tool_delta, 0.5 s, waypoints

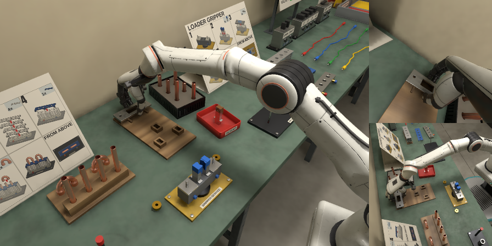R -191 685 874, 0 100 0, -73 0 69, 46, tips 22 34 176, 33 101 178, 8 101 177, -14 58 85, -30 57 77. Base. Camera 724, 1 66 75, 100 -1 0

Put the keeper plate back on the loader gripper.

R507477408500500500485t502528492i499486497m500485496r500501495l500501496 B500500500
